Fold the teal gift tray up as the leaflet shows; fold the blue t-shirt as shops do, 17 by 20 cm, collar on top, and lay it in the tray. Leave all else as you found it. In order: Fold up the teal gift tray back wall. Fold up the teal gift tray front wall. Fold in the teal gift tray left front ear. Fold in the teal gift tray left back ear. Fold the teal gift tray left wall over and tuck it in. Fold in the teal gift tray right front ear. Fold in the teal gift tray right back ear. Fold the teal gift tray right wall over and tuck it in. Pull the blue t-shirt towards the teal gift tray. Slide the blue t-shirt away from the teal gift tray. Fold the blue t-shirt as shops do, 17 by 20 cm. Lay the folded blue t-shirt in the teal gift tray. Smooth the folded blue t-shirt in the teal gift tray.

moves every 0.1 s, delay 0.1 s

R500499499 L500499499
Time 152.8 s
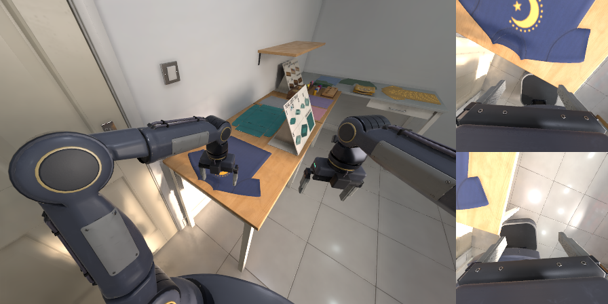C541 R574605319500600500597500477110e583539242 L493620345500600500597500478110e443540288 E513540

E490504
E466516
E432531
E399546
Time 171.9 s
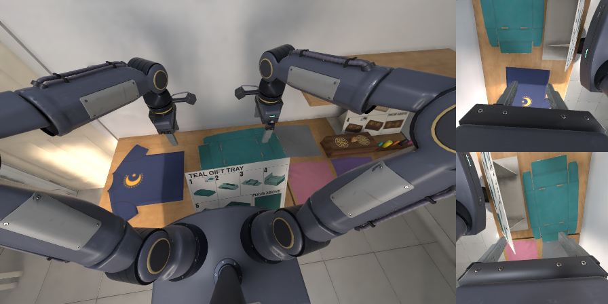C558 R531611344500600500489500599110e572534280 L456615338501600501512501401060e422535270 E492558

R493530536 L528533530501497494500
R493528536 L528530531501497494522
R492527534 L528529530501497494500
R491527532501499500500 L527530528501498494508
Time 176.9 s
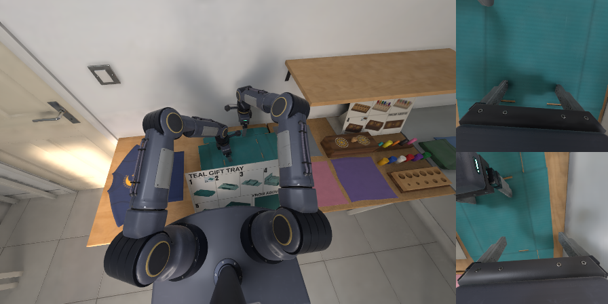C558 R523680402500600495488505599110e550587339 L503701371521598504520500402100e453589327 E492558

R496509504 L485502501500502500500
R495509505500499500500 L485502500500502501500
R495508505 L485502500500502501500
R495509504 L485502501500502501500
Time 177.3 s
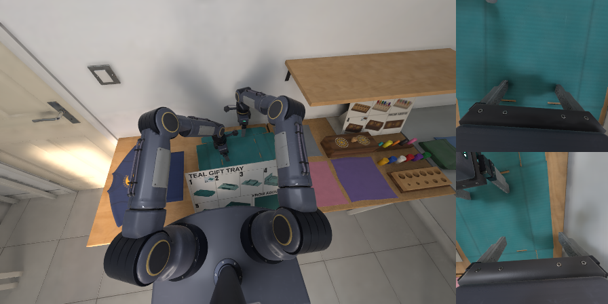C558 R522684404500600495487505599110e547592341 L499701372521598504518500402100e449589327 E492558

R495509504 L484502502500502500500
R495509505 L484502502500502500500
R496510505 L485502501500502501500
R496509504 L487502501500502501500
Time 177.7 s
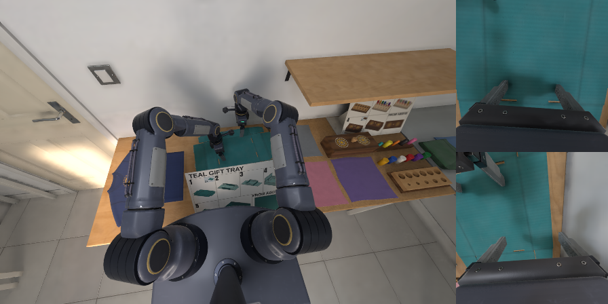C558 R520688407500600495487505599110e545599342 L493701373521598503515500401100e445589327 E492558

R498505502 L491502500
L495502499500501500500
R500499499
hold
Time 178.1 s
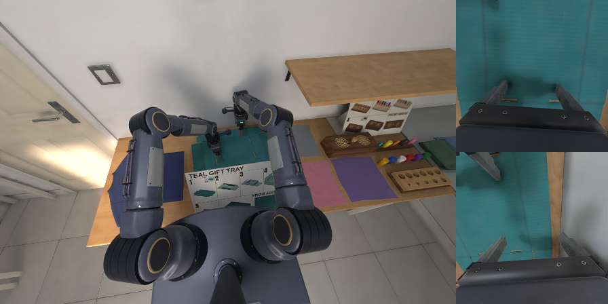C558 R519690408500600495487505599110e544601342 L491701374521598503514500401100e443589327 E492558

R500500499
R497505499500499500500
R495511500500498500500
R494514499500497500500 L499503499
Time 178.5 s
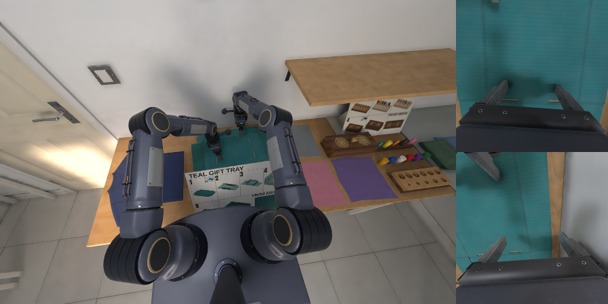C558 R518692408500600495486505599110e542603343 L491701374521598503514500401100e443589327 E492558

R494515499500497500500
R494515499500497500500
R495514500
R498509500501499500500
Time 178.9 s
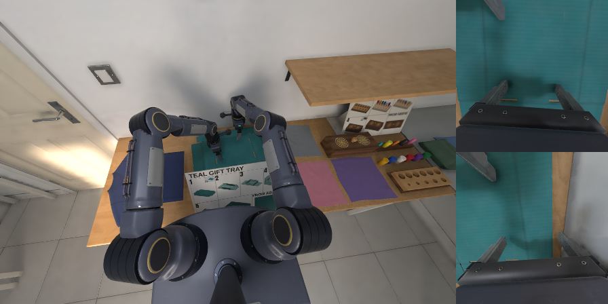C558 R516699408501600494482506598110e540610343 L491701374521598503514500401100e444589327 E492558

R499505499
R500502500
R500502500
hold
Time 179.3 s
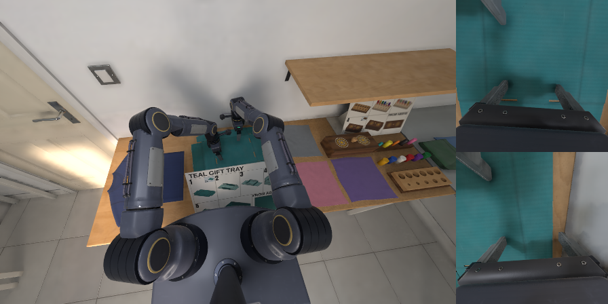C558 R516701409501600495481505598110e539612343 L491701374521598503514500401100e444589327 E492558

hold
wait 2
R500500499
hold
R500501498
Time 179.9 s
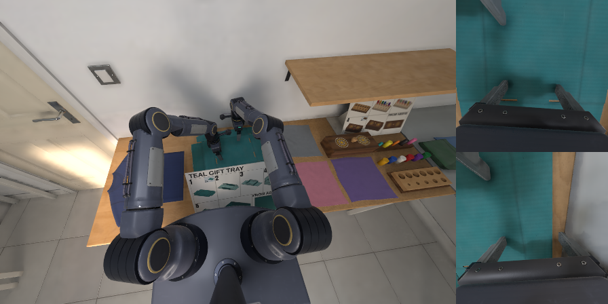C558 R516701409501600495481505598110e539612343 L491701374521598503514500401100e444589327 E492558

hold
R500500499
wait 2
R500500499500500500497
R500499498
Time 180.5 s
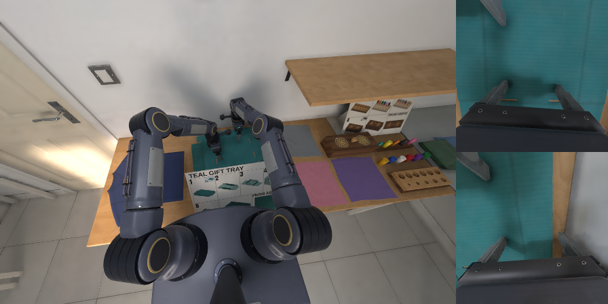C558 R516702409500600496481504598108e539612343 L491701374521598503514500401100e444589327 E492558

hold
R500499499500500500497
R500499499
R500499498500500500497
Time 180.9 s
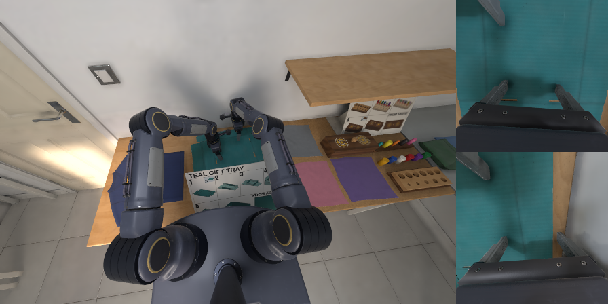C558 R516702409500600495481505598104e539612343 L491701374521598503514500401100e444589327 E492558

hold
R500499499500500499497
hold
R500499499500500500497
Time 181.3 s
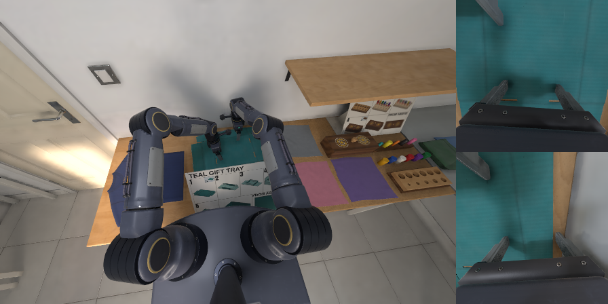C558 R516702409501600495481505598095e539612343 L491701374521598503514500401100e444589327 E492558

hold
R500499499500500500497
hold
R499499498500499500497
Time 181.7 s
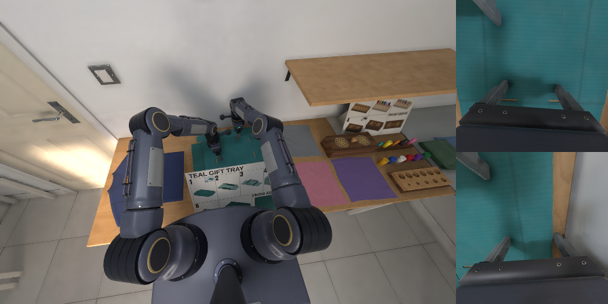C558 R516701409501600495481505598092e539612343 L491701374521598503514500401100e444589327 E492558

R500499498
R500499499500500500497
hold
R500499498500500500497
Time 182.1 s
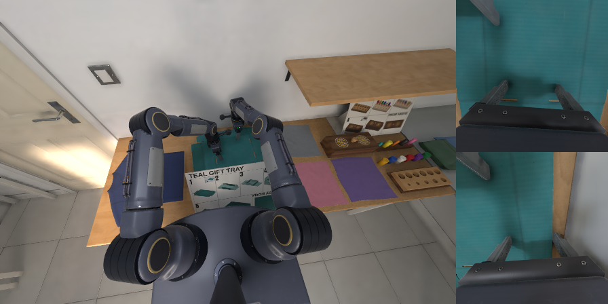C558 R516701409501600495481505598086e539613343 L491701374521598503514500401100e444589327 E492558

R500499498
R500499497500500500497
hold
R500500497499500500497
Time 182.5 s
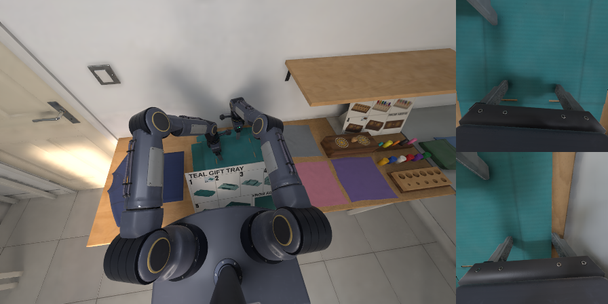C558 R516701409501600496481504598081e539612343 L491701374521598503513500401100e444589327 E492558

hold
R499500497499500500497
hold
hold
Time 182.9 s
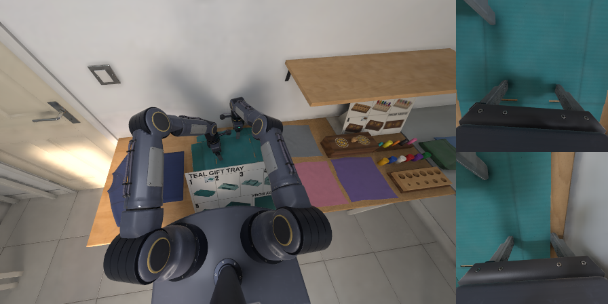C558 R516701409501600495482505598077e538613343 L491701374521598503513500401100e444589327 E492558

L500504500
R500499496499499500497 L500505501
R499499496499499500508
R499498495499500500508
R499497495
